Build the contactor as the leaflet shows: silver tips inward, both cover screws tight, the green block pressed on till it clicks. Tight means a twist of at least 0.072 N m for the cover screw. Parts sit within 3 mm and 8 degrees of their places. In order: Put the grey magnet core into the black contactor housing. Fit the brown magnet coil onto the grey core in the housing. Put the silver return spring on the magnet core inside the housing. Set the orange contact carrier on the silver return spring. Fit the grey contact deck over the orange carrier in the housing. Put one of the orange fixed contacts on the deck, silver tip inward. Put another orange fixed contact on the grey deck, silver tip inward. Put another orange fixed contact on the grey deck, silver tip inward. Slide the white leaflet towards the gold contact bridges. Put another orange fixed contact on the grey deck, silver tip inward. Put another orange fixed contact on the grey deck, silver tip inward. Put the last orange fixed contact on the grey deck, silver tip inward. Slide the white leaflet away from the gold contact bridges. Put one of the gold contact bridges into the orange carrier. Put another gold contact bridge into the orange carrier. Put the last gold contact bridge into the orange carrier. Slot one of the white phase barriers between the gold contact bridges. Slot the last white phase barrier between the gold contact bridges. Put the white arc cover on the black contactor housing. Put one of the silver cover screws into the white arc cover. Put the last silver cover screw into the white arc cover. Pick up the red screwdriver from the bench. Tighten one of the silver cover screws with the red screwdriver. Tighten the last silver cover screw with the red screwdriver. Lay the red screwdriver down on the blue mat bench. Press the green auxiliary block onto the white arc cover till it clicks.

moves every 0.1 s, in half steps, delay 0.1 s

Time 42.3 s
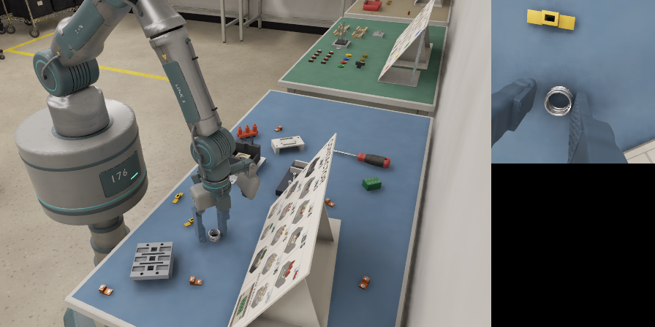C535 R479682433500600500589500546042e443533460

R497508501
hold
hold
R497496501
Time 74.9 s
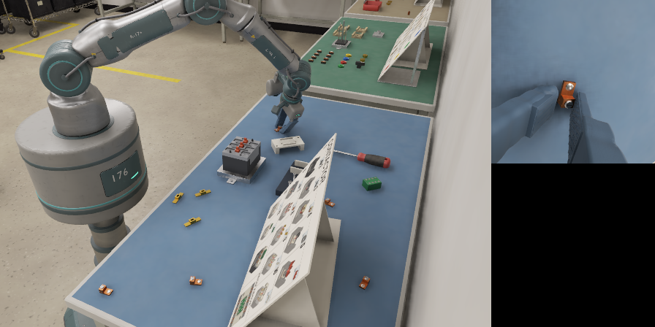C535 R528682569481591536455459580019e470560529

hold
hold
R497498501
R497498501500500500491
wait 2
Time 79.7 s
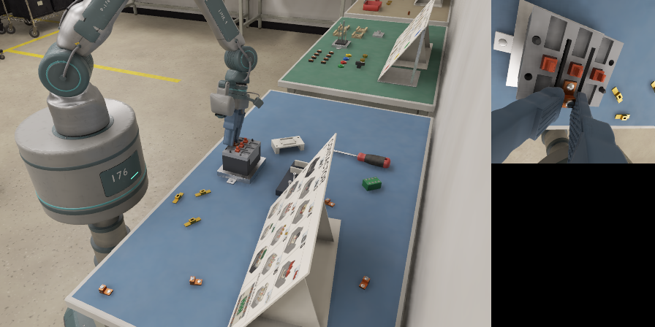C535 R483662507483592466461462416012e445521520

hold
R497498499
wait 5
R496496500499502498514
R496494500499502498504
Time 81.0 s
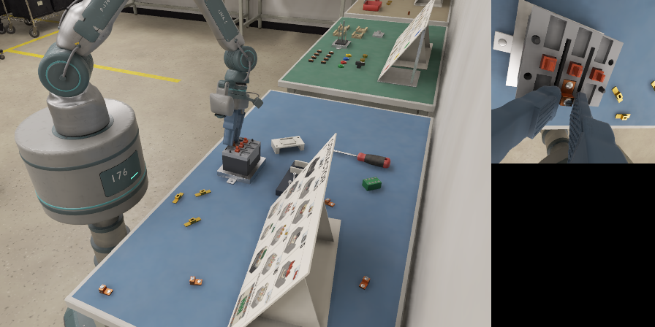C535 R483662507483592466461462416016e444521520

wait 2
R497490499
R497482499
R496472500
R495464498500502500500
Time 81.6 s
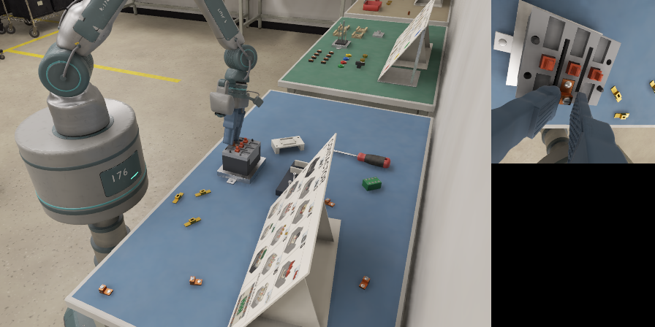C535 R483661507483592466461462416017e444520519

R490450487500508500500
R480446472500518500503
R464464444500540500500
R449492423500558500500
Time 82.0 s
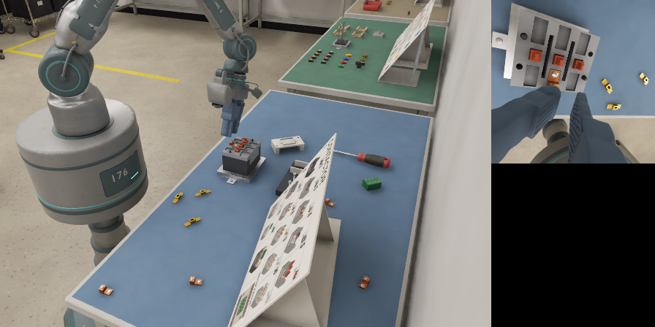C535 R481651505481592467456462419017e438515516

R443512408498568501500
R439516408498570501500
R438516409499572501500
R437514407499572502500
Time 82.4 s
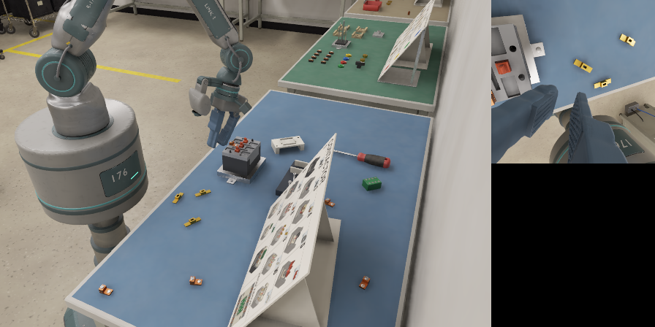C535 R471652488469592478425462445020e437514504

R439516407499570502500
R442516407498568499500
R441516407498568500500
R441514408498570502500
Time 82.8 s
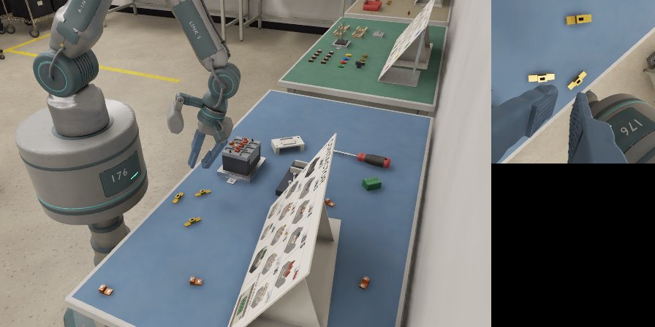C535 R459656470462592496409461488020e436515487

R440516408500570502500
R442516409500570502500
R443516407498570501500
R444514408498568501500
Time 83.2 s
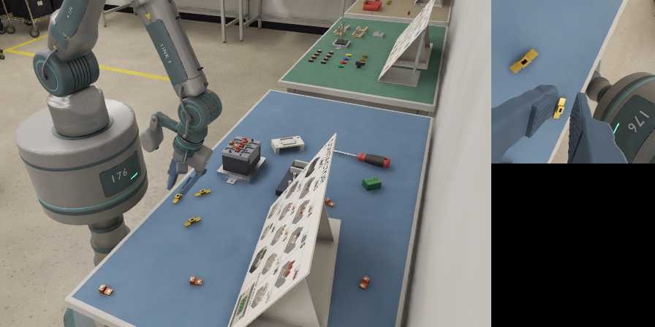C535 R447659451464592516415460534020e431518469

R445516409498568501500
R446516408498570501500
R445516409499570501500
R446516408499568502500
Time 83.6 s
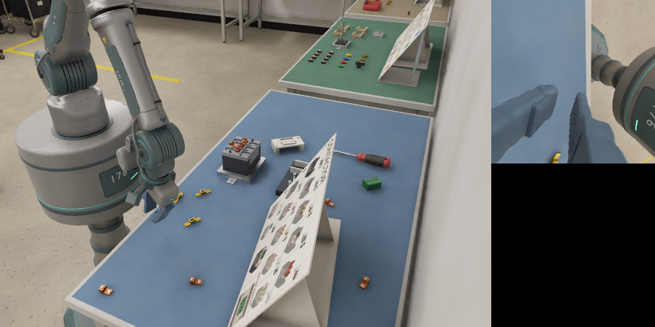C535 R437663432475592531441460570020e422523451

R446516409499568502500
R448516409500570500500
R448516409500570500500
R449516408498568500500
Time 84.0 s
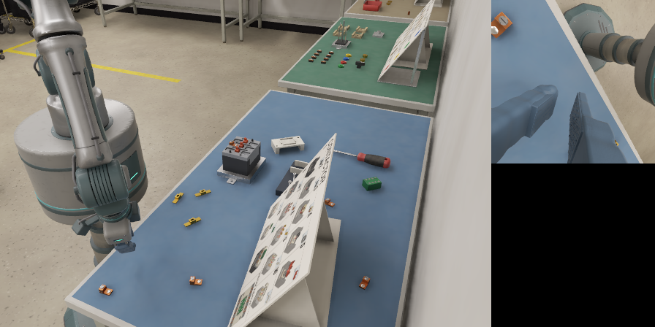C535 R426667413492591540482459589020e409529436

R454518415498566502500
R458522426498560500500
R472534452498538500500
R485540477498516501500
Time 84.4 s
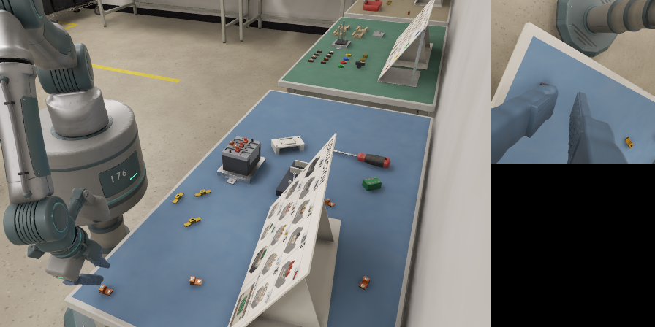C535 R416671396511591540525459588020e396536426

R499528496
R501510502
hold
hold
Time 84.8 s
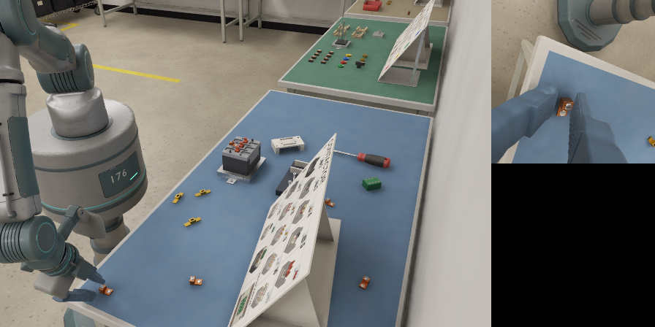C535 R415677392513591539531459586020e395541422

hold
hold
R502498506
hold
hold
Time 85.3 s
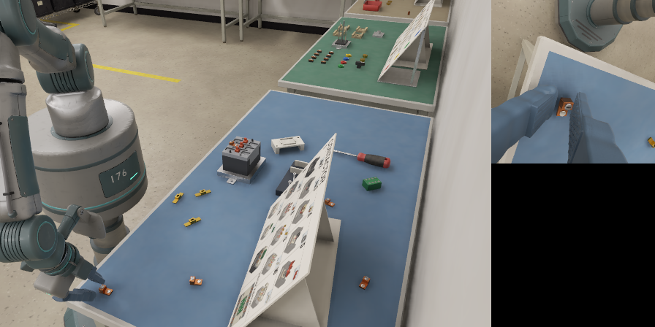C535 R415677392513591538531459586020e395541422

R499496503
hold
hold
R504500505499498498500
R509504507
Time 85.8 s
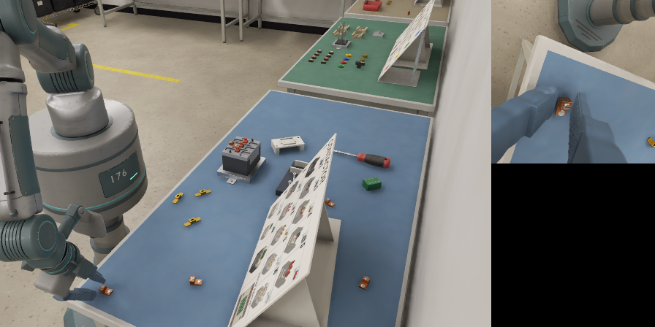C535 R415677393513591538531459586020e395541423

R508512510
R504516511
R501516508
R500512506
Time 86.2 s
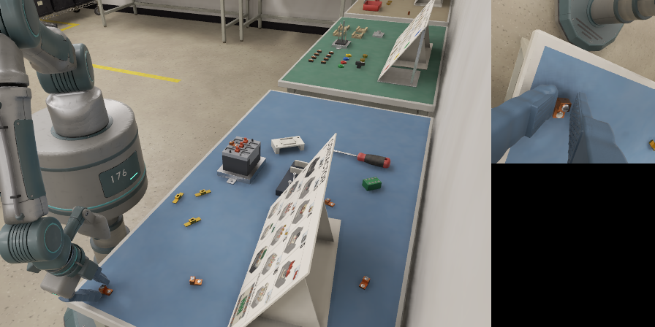C535 R416680394514591538530459586020e396542422

R501508504
R501506504
R501504504
hold
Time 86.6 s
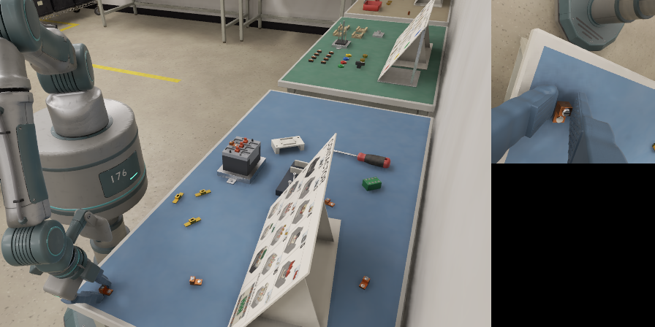C535 R417682394514591538530459586019e397543421

hold
R499500503
R499498503502500499490
hold
hold
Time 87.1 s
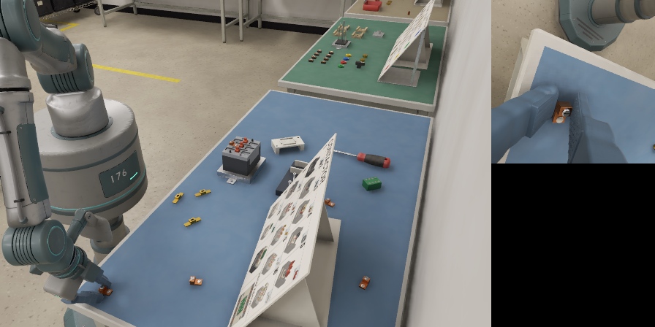C535 R416682394513591538530459586019e397543421

hold
hold
hold
R508482516500500500496
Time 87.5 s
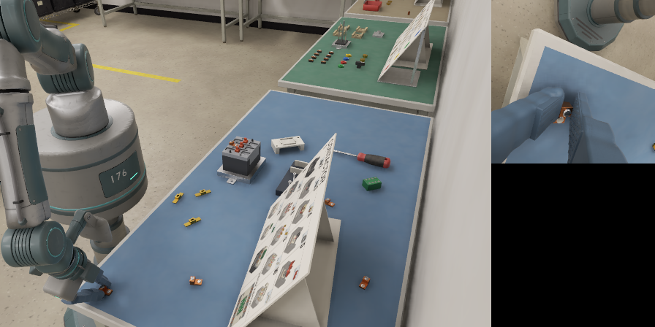C535 R416682394514591539530459586013e396544421

R518468534
R535462564
R551466590500502500500
R560468606
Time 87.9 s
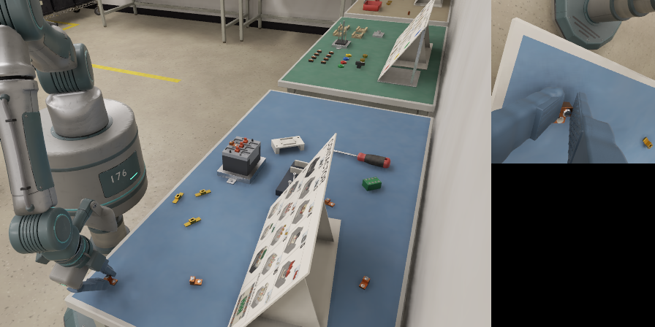C535 R420677401514591539530459586012e399538425

R563468611502504499500
R563470611
R562470611
R563470611504502499500
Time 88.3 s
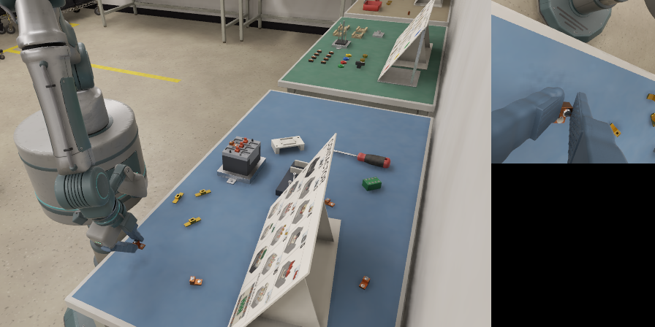C535 R433672422514591538532460586012e407528437

R563468611504504499500
R564468611
R565468612501504497500
R566468612
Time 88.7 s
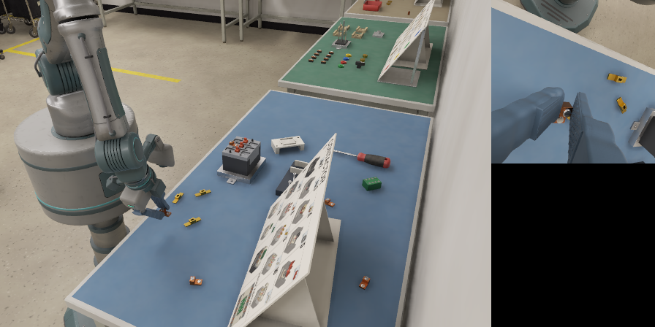C535 R445666444514591539534459585012e415520450

R564468612503504497500
R565468612
R564470612504504498500
R565468612
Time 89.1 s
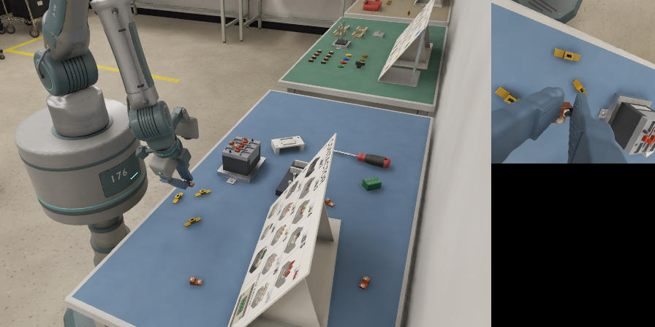C535 R458660466515591538536459584012e421514466

R565468611
R566468611504502498500
R565472609504504498500
R560486602
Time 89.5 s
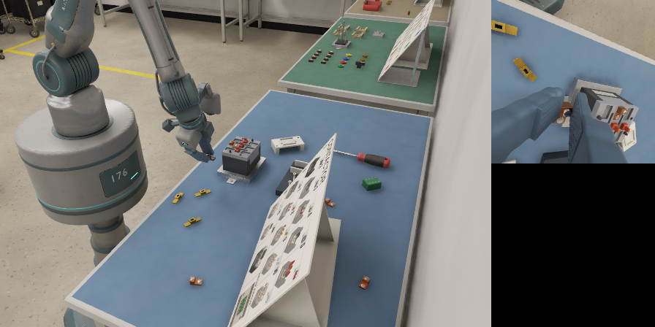C535 R471655488515591538537459583012e425510482

R553504588503502497500
R532526556
R513538523
R503528503
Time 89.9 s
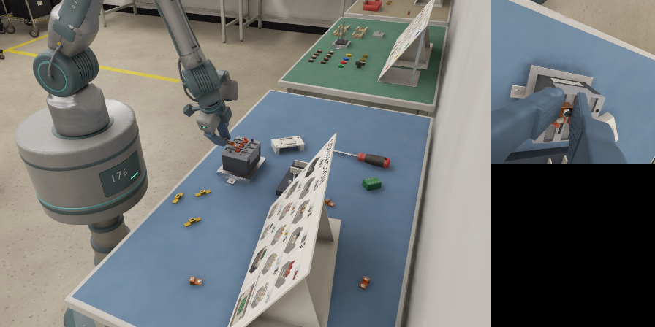C535 R481656506516591539538458582012e431511491

R499510498
hold
hold
hold
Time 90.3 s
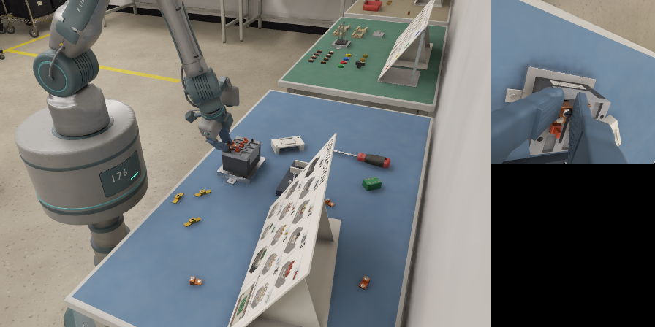C535 R482660506517590539538457582012e435514490

hold
hold
R497498497
hold
hold
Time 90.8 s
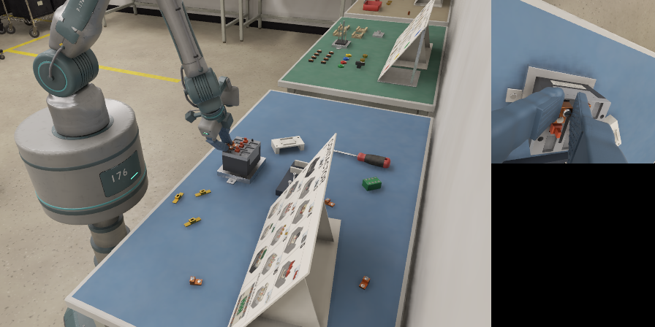C535 R482660506517590539538457582012e435514490

hold
R498498501
R499500503503502501500
R500504504504504500500
R499508503
R498508501
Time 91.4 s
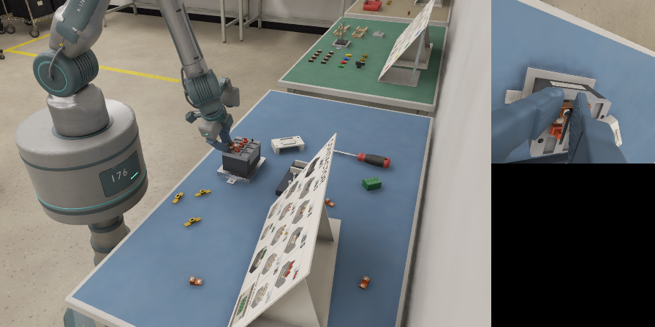C535 R482660506517590540539456581012e436515490

hold
hold
hold
R498496501500500500514
R498494501500500500504
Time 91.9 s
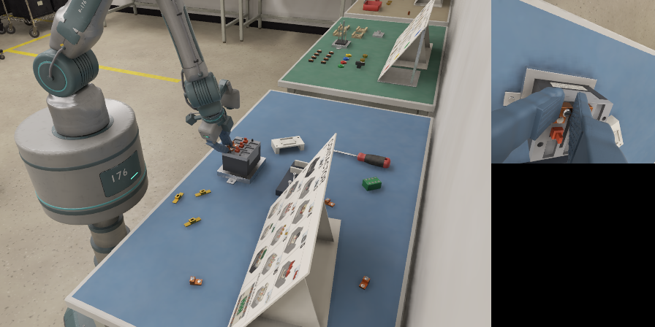C535 R482662506518590541540456580012e437515490

hold
hold
hold
hold
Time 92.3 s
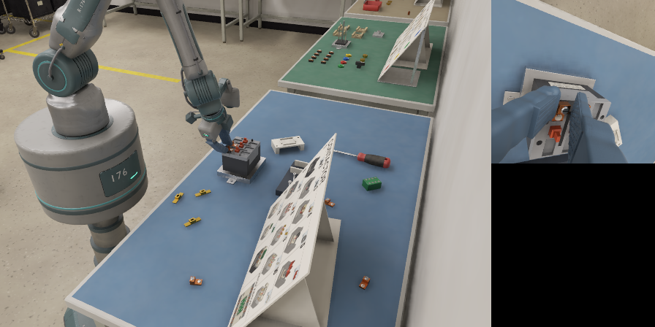C535 R482661507517590541540456580016e436515490

hold
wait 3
R497490499
R497482499
R497472499
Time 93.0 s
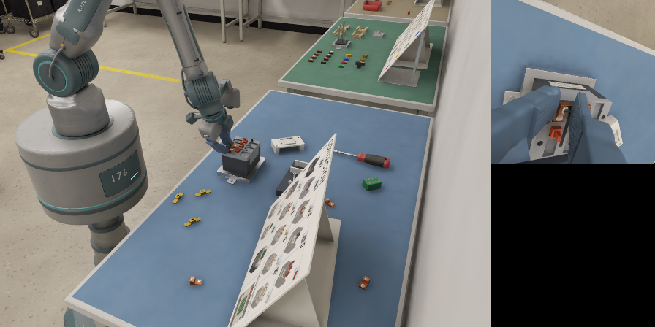C535 R482661506517590541540456580016e436515490

R496464497
R494452478500498500500
R491448453500496500503
R485470417500492500500
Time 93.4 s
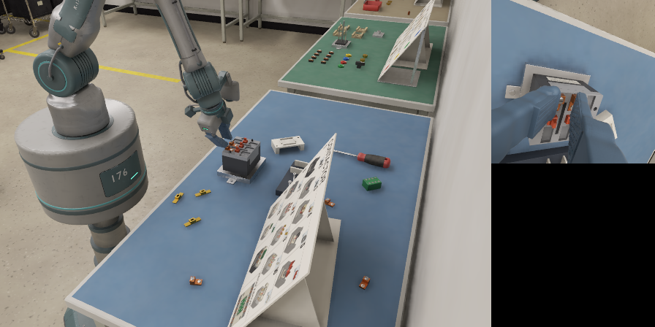C535 R482654505517590541539456581016e430511491

R479504388498490501500
R478524372498488501500
R477528370498488501500
R477526372498488501500
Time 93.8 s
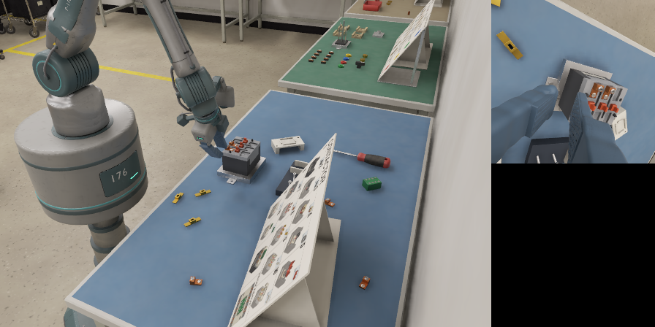C535 R479652485515590542534456583019e427512480

R476526372496488501500
R476526373496488499500
R475526372496488499500
R475526372496488501500
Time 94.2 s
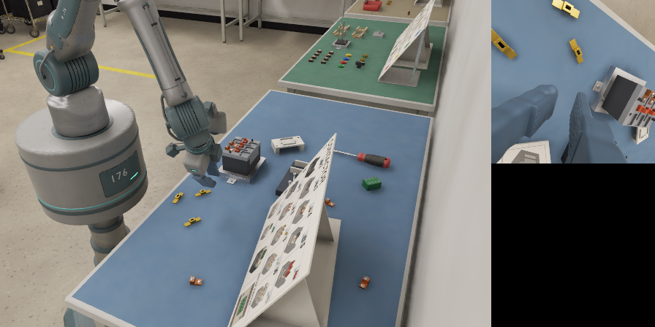C535 R474658459512590542527456586019e428519464

R478526371496488501500
R479528373496488501500
R478528374496488499500
R477526374496488501500
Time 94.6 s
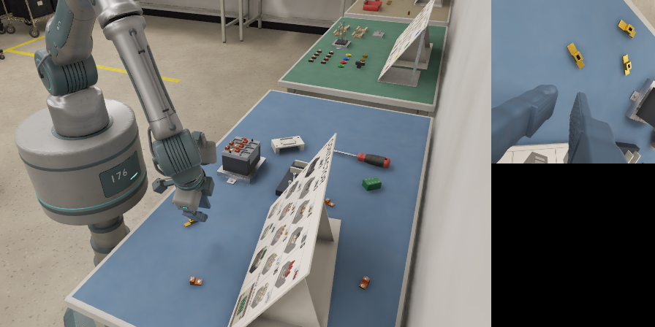C535 R470663433508590542519457588019e427528449

R477526374496488501500
R481530379498488500500
R482534394498490498500
R489542429
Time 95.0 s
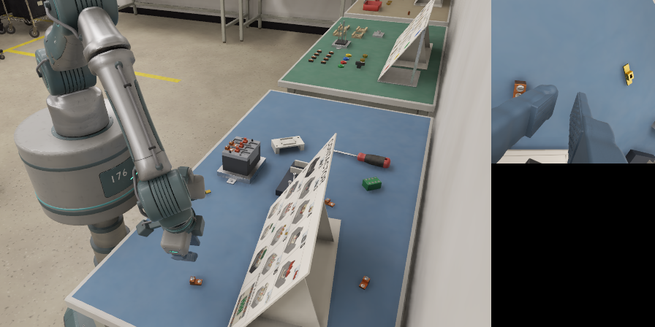C535 R465668407505591542512458590019e425541435

R494544468496498500500
R499532494
hold
hold
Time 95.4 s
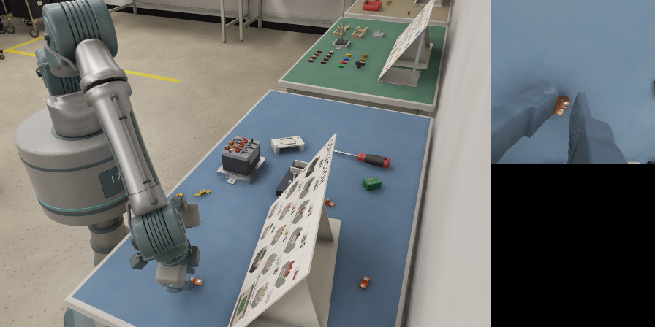C535 R464677397504591541510459591019e426551428

hold
hold
R500498504
R503496506
hold
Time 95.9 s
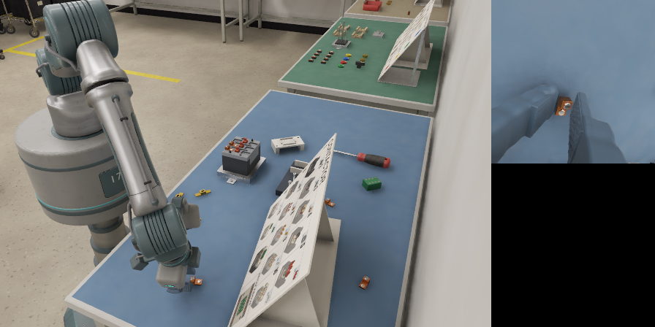C535 R464677397504591541510459591019e426551429

hold
R498498504
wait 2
R503500506
R503504508500498498500
